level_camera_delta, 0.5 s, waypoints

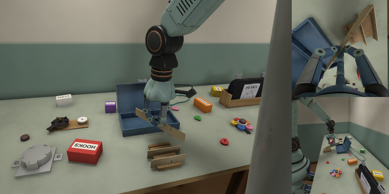R 49 312 457, 0 100 0, -69 0 -72, 0, tips 0 -8 146, 5 3 145, -5 3 145. Base. Camera 386, 2 44 90, 100 -4 0

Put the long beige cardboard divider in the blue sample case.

R493499524500566500540t500528479i467481467m533481467
